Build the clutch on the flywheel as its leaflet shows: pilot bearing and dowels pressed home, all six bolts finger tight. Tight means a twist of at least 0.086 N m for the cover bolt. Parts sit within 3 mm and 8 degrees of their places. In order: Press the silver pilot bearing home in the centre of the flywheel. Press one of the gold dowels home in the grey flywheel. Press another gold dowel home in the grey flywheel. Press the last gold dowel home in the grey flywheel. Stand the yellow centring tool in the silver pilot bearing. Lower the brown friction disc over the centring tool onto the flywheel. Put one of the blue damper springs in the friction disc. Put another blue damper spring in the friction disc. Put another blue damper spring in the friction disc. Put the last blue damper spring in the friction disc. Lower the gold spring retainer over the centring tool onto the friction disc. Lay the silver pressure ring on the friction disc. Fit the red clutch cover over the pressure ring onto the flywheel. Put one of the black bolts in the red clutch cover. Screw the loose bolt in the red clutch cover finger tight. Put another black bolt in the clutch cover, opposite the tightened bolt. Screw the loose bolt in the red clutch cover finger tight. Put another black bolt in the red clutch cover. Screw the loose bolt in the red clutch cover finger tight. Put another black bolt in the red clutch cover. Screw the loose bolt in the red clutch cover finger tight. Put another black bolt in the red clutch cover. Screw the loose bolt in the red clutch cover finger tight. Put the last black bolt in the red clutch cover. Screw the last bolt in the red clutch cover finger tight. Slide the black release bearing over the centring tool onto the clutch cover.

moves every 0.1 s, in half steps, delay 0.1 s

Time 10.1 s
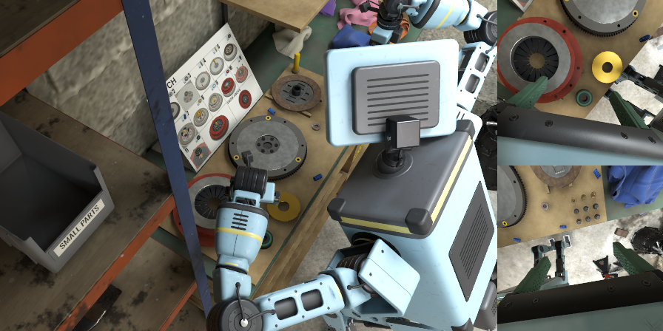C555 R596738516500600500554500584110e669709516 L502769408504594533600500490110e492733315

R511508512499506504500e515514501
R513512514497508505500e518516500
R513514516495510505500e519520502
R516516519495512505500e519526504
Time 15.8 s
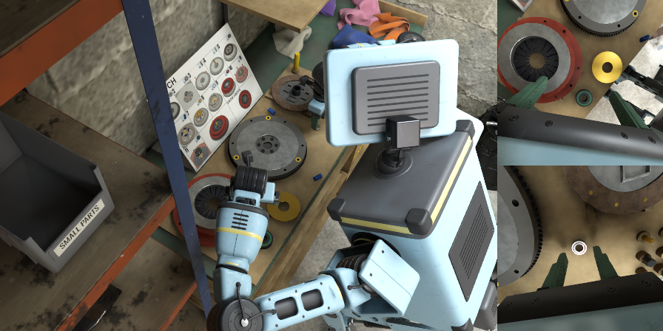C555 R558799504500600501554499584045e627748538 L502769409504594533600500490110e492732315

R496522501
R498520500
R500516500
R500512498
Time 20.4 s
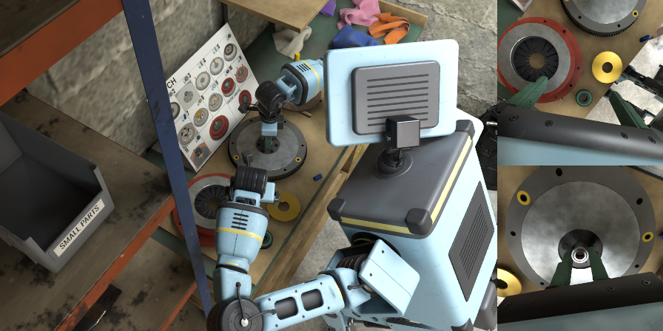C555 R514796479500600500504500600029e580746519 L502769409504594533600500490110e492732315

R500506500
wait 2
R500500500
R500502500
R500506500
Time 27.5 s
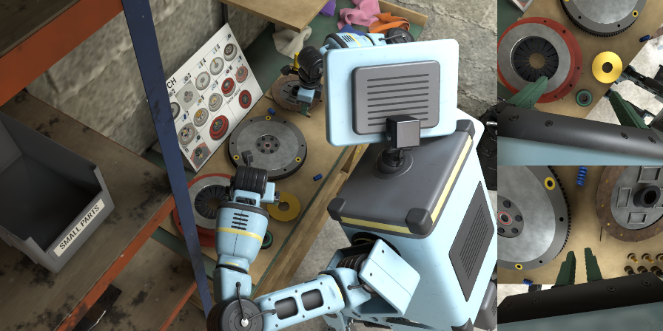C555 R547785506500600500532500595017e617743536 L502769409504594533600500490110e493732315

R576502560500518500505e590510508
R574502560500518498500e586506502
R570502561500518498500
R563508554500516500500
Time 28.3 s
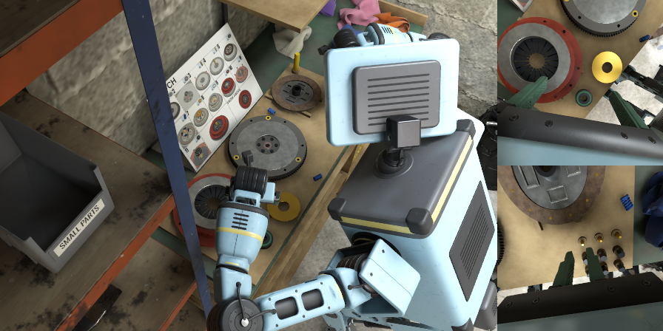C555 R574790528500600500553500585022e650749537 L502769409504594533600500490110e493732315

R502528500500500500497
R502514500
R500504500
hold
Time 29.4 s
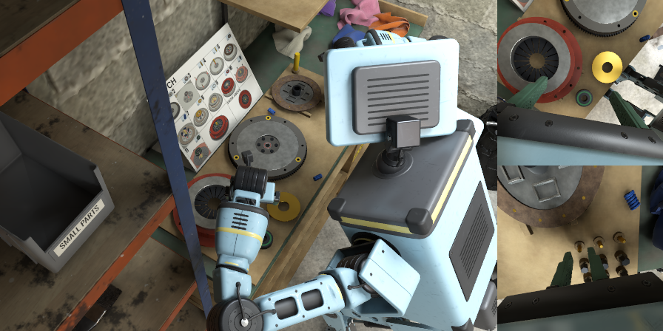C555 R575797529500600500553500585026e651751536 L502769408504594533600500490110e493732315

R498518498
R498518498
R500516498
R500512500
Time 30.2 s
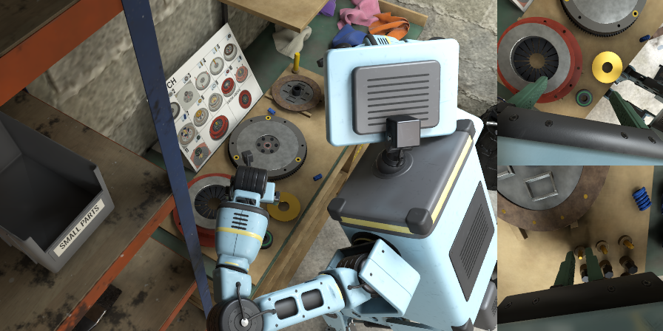C555 R575802529500600500553500585022e651753536 L502769409504594533600500490110e493732315

hold
hold
hold
hold
R500490500
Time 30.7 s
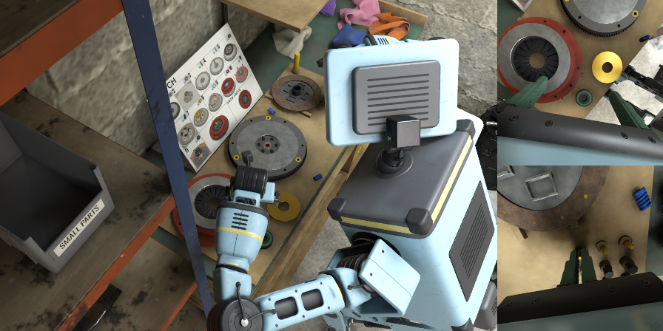C555 R575802529500600500553500584007e651753536 L502769409504594533600500490110e493732315

R502480500
R500470500
R500464500
R500452500
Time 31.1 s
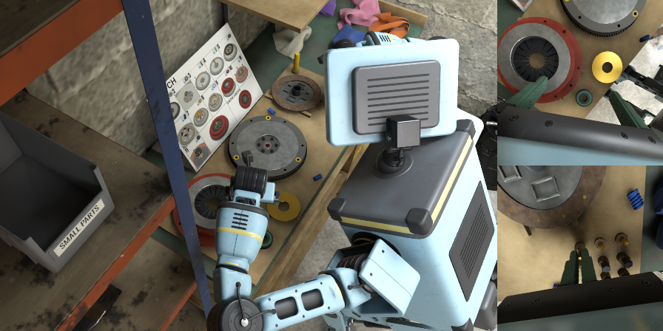C555 R575798529500600500553500585007e651752536 L502769409504594533600500490110e493732315

R497444495e492478500 Le500500502
R483452469
R469470439
R459488423
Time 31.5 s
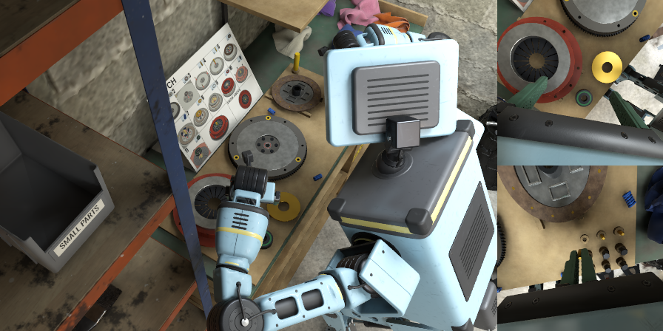C555 R573787524500600500554500584007e649748537 L502769409504594533600500490110e493732315

R456496417
R456500415e429484501
R454500416e426478497
R454498418
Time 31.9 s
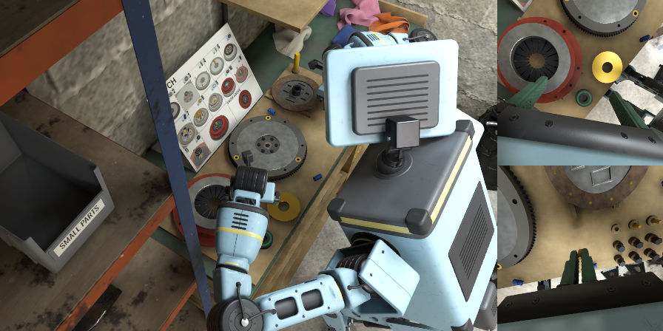C555 R563787507500600501554499584007e634745538 L502769409504594533600500490110e493732315

R454498418
R456500417
R456500415
R456500417e417484473
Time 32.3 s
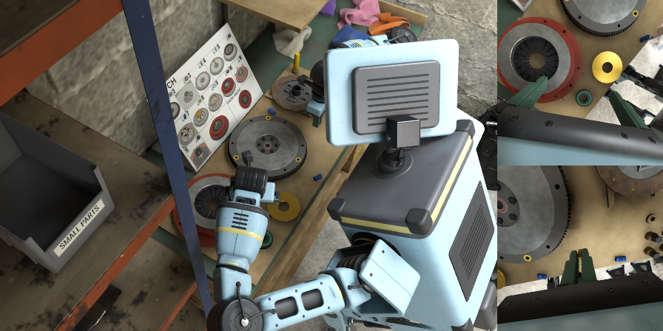C555 R553786489500600501554499584007e617742536 L502769409504594533600500490110e493732315

R456500419e420482468
R456500419e418486462
R457502421e422490459
R464508436e437496464
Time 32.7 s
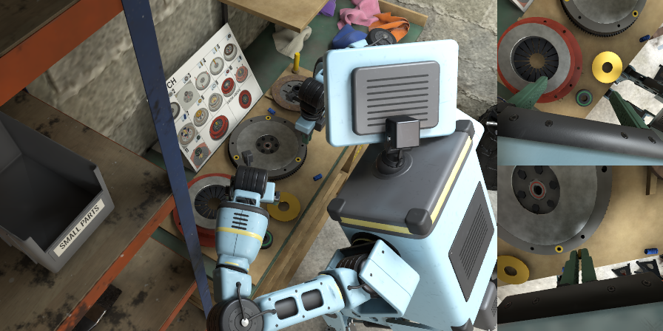C555 R544786472500600501554499584007e598738529 L502769409504594533600500490110e493732315

R472512453e455498473
R484518475e477504487
R494522493e491514498
R500514500e501510504
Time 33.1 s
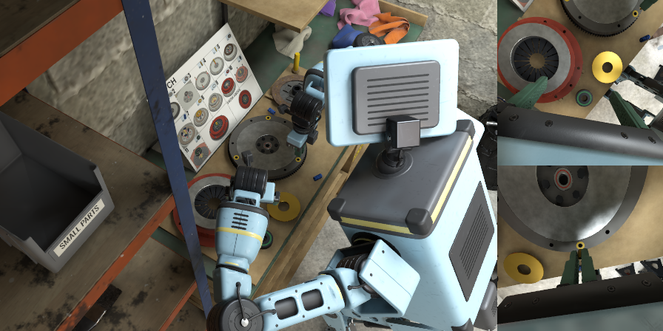C555 R538789463500600500554499584007e588738523 L502769408504594533600500490110e493732315

hold
R500500500
hold
hold
R500502502
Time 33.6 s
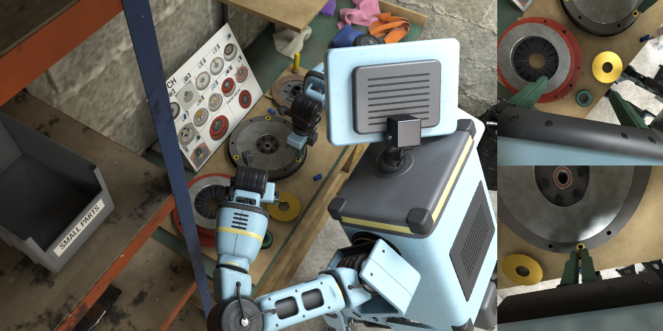C555 R539791463500600500553500584007e588739523 L502769409504594533600500490110e493732315

R500506502
R500512502
R500512500
R500512500
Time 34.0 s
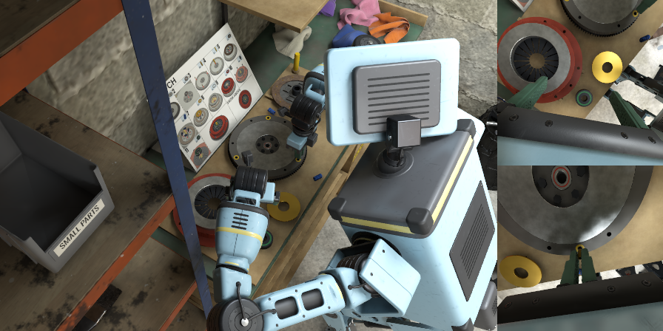C555 R539792464500600500553500584007e588740523 L502769409504594533600500490110e493732315

R500510500
R500508500
R500508500
R500508500
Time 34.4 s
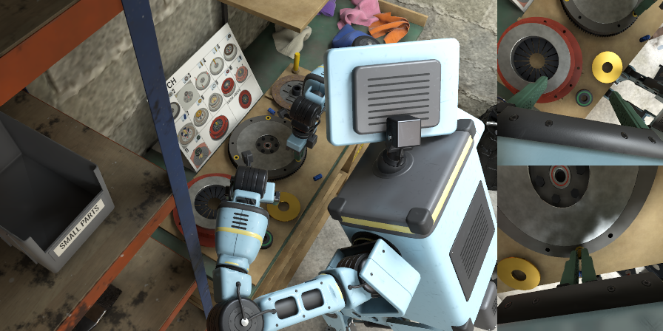C555 R539794464500600500554500584007e588741523 L502769409504594533600500490110e493732315

R500506500
hold
hold
R500506500
R500508500
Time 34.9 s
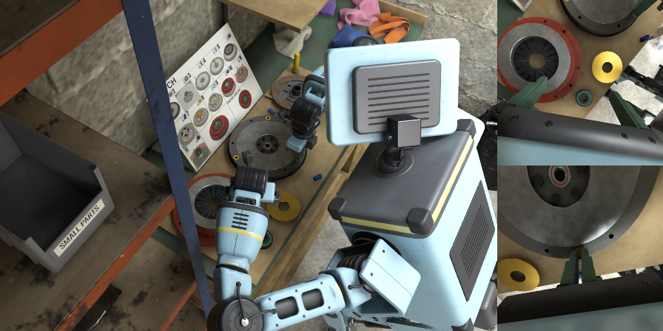C555 R539795464500600500553500584007e587742523 L502769408504594533600500490110e493732315

R500510500
R500512500
R500512500
R500512502
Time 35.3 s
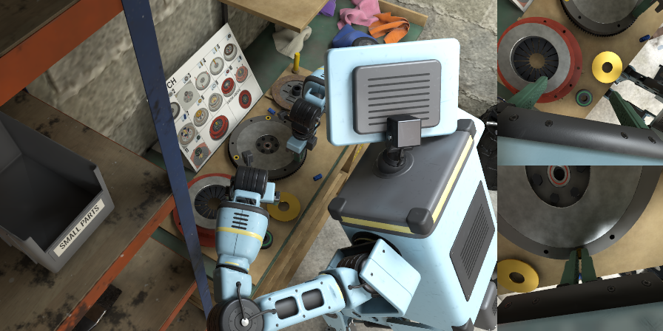C555 R539796463500600500554500584007e587742523 L502769408504594533600500490110e493732315

hold
R500510502500500500500
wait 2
R500512502
R500514502
R500516502
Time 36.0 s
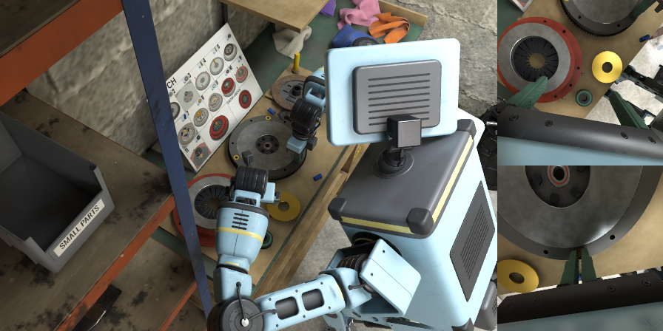C555 R539797464499600500554500584007e588743524 L502769408504594533600500490110e493732315

R500516502
R500514502
hold
hold
hold
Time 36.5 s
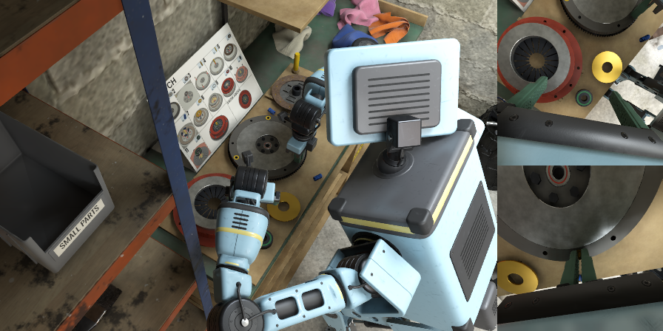C555 R539798464499600500554500584007e588743524 L502769408504594533600500490110e493732315

R500508500
R500504500
R502502500
R500498500
R500496502
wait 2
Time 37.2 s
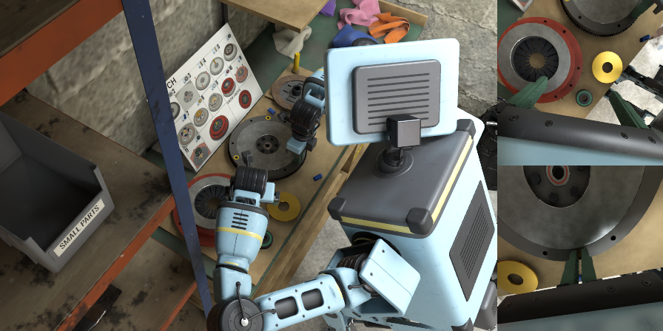C555 R539798464500600500553500584007e587743524 L502769408504594533600500490110e493732315

R500498500
R500498500500500500515
R500498500500500500506
hold
hold
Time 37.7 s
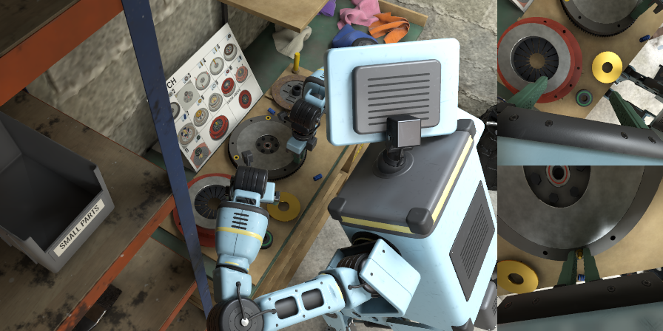C555 R539797464500600500554500584013e588743524 L502769409504594533600500490110e493732315

hold
R500496500
R502492500500500500487
hold
hold
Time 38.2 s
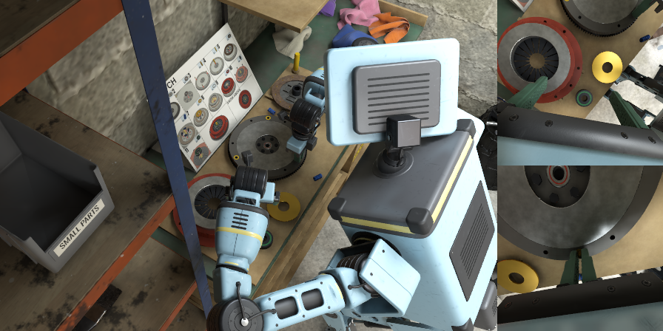C555 R539797464500600500554500584007e588743524 L502769409504594533600500490110e493732315

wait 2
R502498500
R502502500
R502504500
R502508500
R500510500
R500514500
R500516500
hold
R500518500
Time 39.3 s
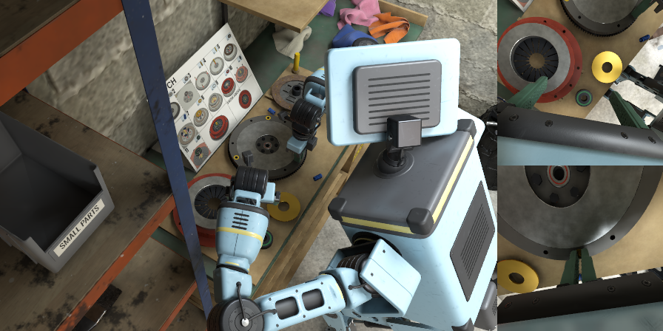C555 R539797464499600500554500584007e588743524 L502769408504594533600500490110e493732315

hold
hold
R500508500
R500502500500500498514
R500500500500500500507
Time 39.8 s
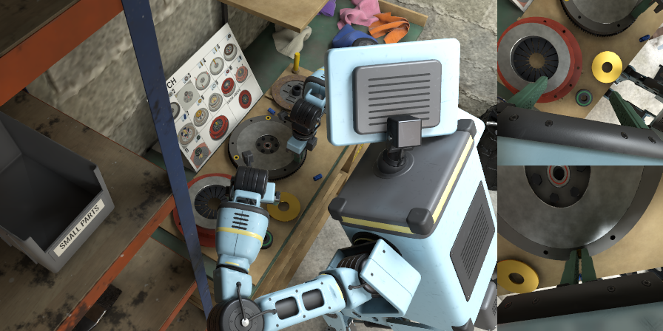C555 R539797464499600500554500584007e588743524 L502769408504594533600500490110e493732315

R500500498500500500500
hold
R500500500
R500494502
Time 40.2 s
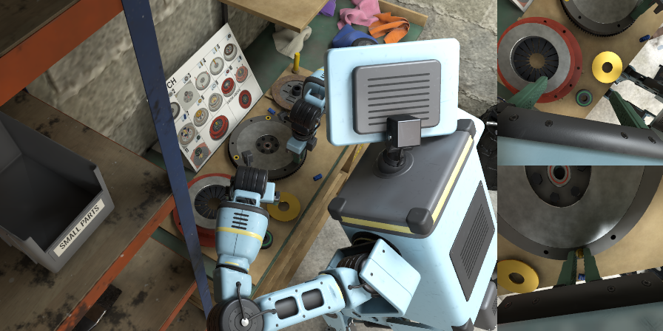C555 R539797463500600500554500584014e587743523 L502769408504594533600500490110e493732315

R500486500
R500482500
R500482500
hold
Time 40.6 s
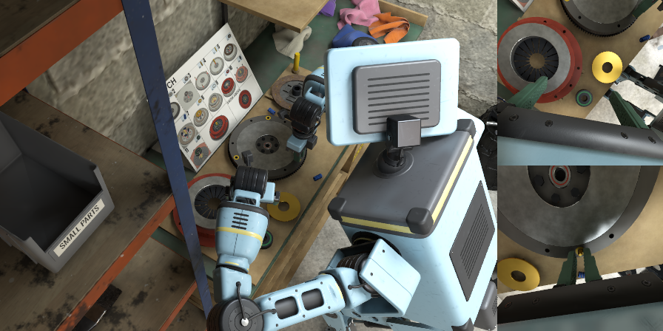C555 R539795463500600500554500584014e587742523 L502769409504594533600500490110e493732315

R500496500
hold
hold
R500500500500500500486
hold
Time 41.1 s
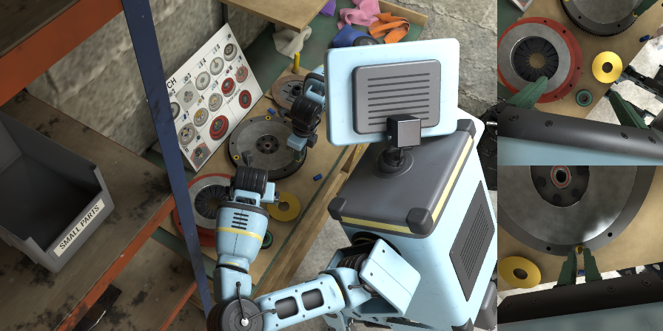C555 R539793463500600500554500584013e588741523 L502769409504594533600500490110e493732315

hold
hold
R500502500
R500506500
R500508500e500496500 Le502500500
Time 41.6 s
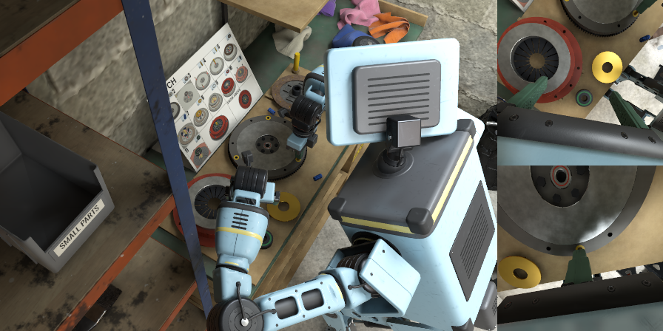C555 R539793463500600500554500584000e588742523 L502769409504594533600500490110e493732315

R500510502 Le498508500
R500508502
R500512502
R500516500
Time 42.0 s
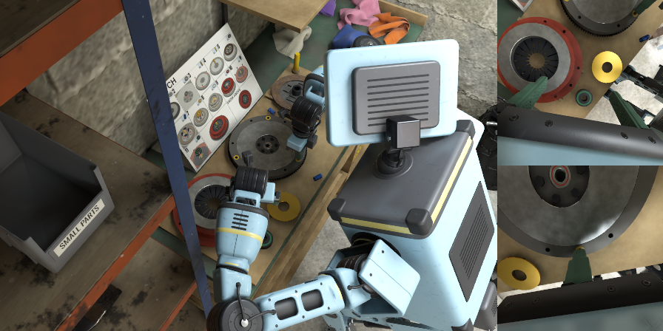C555 R539794463500600500554500584000e588741523 L502769408504594533600500490110e492732315

R500520500
R500522500
hold
hold
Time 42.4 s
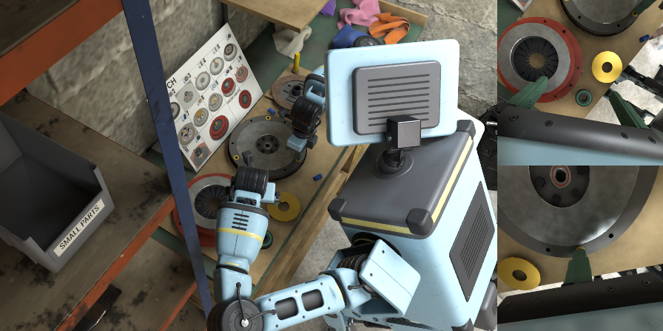C555 R539794463499600500554500584000e588741523 L502769408504594533600500490110e492732315

hold
R502512502
R503500504500500498514
R503482504500500498506
R504464507500500500500
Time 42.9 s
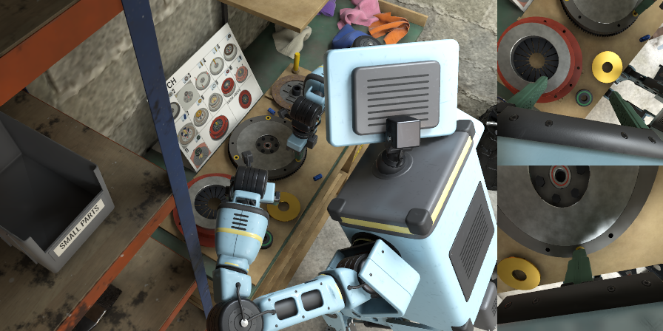C555 R539794464500600500554500584006e588741524 L502769408504594533600500490110e492733315

R513460524500500500495
R526472546
R538490564500500500500
R542500575500500500503e575506537
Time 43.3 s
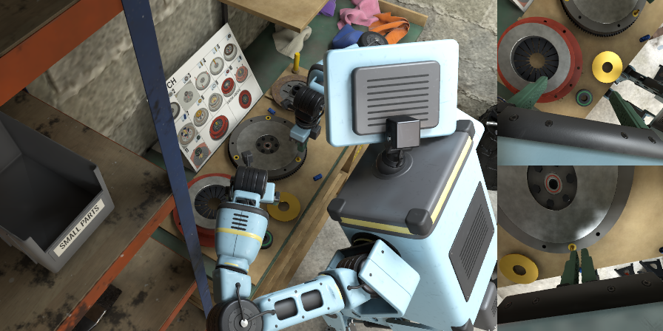C555 R542787469500600500554500584006e593739526 L502769408504594533600500490110e492732315

R545504578e584510538
R546502580e587512533
R544502581e585512527
R543502579502500500504
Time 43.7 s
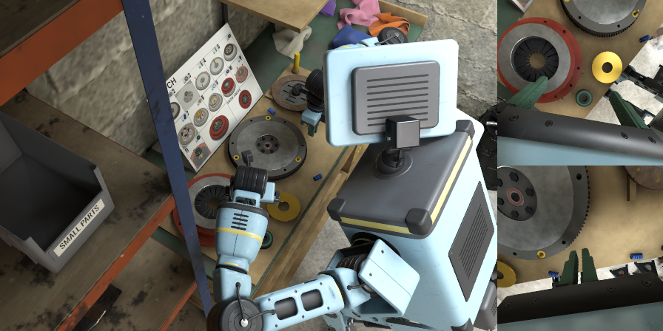C555 R551787485500600500554500584009e611741534 L502769409504594533600500490110e492733315

R542502581
R542502581
R544502583
R546502582500500500504
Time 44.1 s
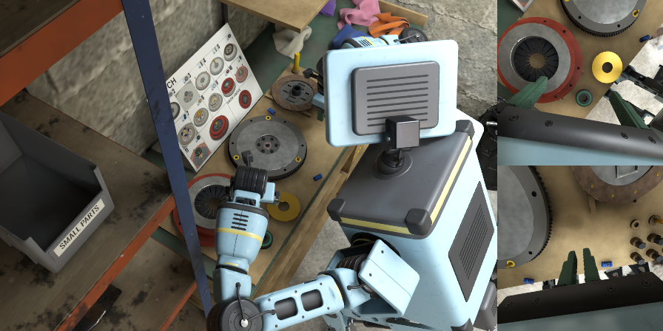C555 R561788502499600500554500584013e629745538 L502769408504594533600500490110e492733315

R546504582e575510498
R546504582e568506494
R544504581
R541504579502500498503
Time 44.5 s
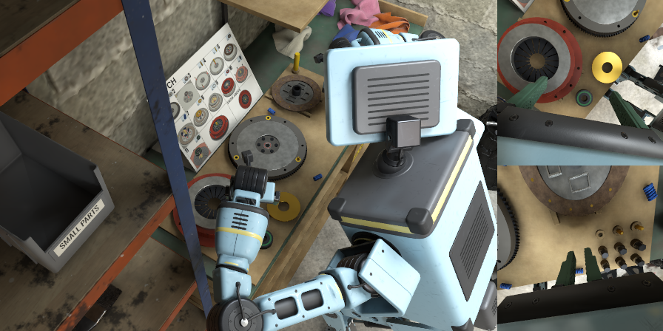C555 R571788520499600500553500585017e645747537 L502769409504594533600500490110e492732315

R537506570
R532514557500500500500
R522528536
R510540518
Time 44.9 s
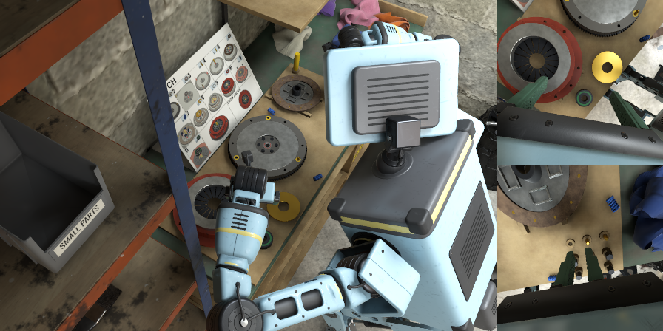C555 R579790535500600500553500585020e655750535 L502769409504594533600500490110e492732315

R501542506
R500536500
R500528500
R500520500
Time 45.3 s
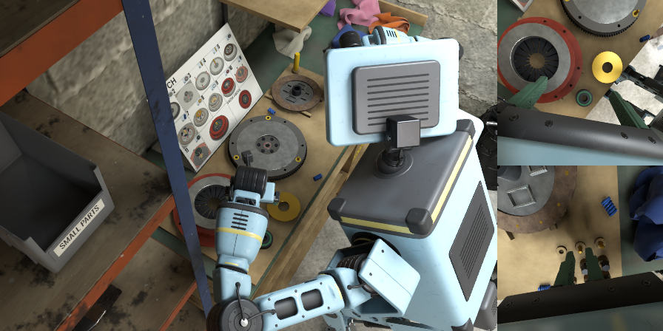C555 R580799537500600500553500585020e657752535 L502769409504594533600500490110e492732315

R500512500
hold
hold
R500498500500500500480
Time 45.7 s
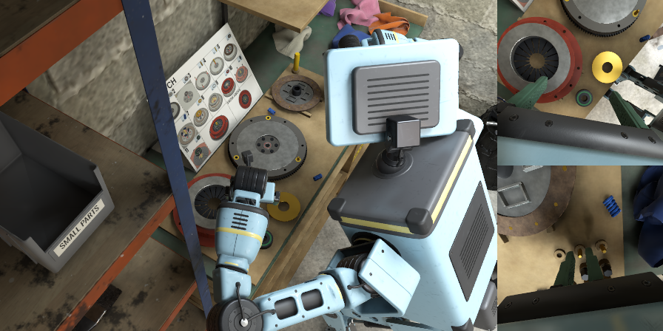C555 R580801537500600500553500585020e657753535 L502769409504594533600500490110e492732315

hold
hold
hold
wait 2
R500492500
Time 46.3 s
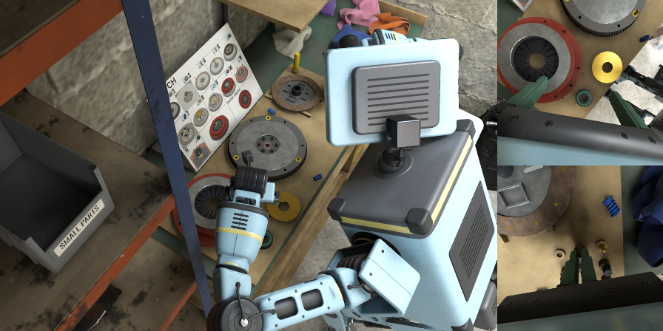C555 R580801537500600500553500585007e657753535 L502769409504594533600500490110e492732315

R500480500
R498468500
R498456500
R500440500
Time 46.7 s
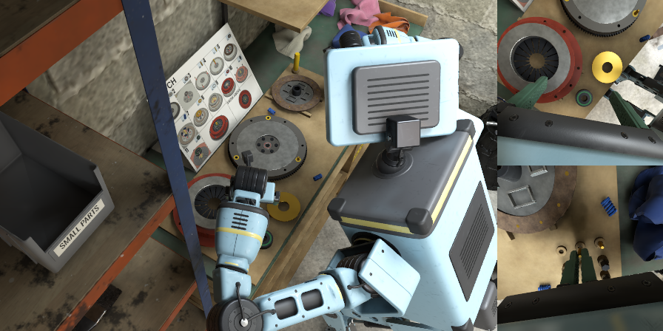C555 R580796537500600500553500585007e657752535 L502769409504594533600500490110e492732315

R497430495
R474444473e465476507 Le500500502
R447468450e443474510
R431486437e431478511
